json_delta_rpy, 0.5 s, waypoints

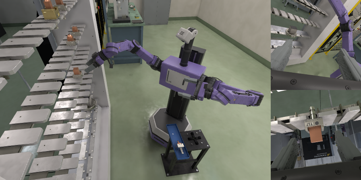R 668 -436 1176, 60 -57 -56, 69 73 0, 76. L 444 150 1157, 7 -99 -14, -91 -12 39, 94. Camera 1131 328 1706, -59 -46 -66, -61 79 0

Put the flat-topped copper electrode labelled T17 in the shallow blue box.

{"right": {"position": {"x": 47.3, "y": -50.9, "z": -46.7}, "rotation": {"roll": 0.0, "pitch": 0.0, "yaw": -1.0}}, "left": {"position": {"x": 0.2, "y": -0.2, "z": -0.1}}}
